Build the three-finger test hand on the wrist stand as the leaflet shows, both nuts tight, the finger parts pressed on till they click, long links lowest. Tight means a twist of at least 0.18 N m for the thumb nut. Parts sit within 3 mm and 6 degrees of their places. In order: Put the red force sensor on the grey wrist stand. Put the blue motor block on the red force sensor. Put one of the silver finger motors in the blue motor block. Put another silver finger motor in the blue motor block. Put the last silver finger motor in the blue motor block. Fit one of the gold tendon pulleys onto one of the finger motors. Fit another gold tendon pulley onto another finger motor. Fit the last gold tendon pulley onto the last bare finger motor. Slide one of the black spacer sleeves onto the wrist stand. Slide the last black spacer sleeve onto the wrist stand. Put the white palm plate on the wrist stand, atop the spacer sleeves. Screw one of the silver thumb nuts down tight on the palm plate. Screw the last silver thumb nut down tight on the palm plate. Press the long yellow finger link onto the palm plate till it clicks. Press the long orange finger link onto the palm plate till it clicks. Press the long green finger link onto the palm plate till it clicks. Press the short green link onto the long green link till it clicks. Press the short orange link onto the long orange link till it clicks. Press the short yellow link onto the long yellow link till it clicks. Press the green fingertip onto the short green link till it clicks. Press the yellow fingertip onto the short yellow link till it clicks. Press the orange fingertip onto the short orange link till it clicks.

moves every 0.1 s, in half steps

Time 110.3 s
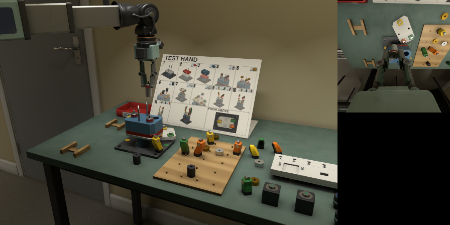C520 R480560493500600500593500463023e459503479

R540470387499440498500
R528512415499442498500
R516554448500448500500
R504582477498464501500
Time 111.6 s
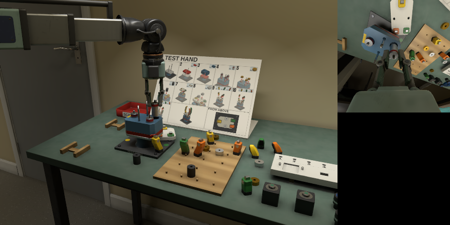C520 R485572476500600500600500505023e463514465

R498510501
R497512499
R497512499
R498510496
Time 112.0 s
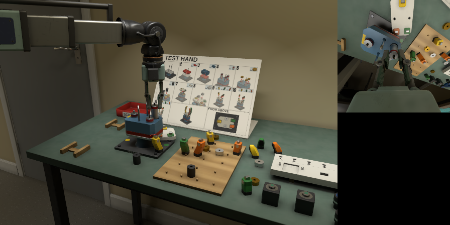C520 R484575476500600500600500505023e463516464

hold
hold
hold
R500502500
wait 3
R500522500
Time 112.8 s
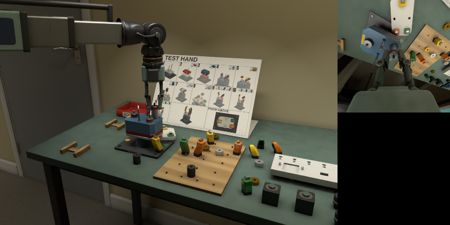C520 R484575476500600500600500505023e463516464

R498542501
R498550501
R500538500
R500520500
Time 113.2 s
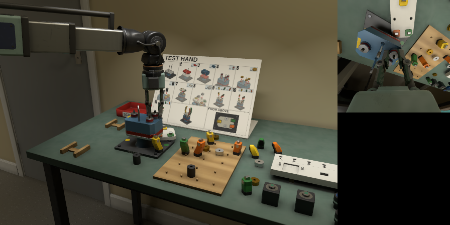C520 R484582476500600500600500505023e462522464

R500508500500500500500
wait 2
R500502500
R500500500500500500514
R500500500500500500509
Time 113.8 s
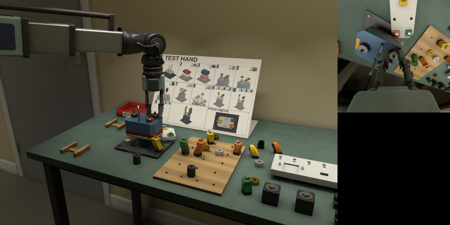C520 R484582476500600500600500505023e462523464

hold
hold
hold
hold
R501460497500502500500
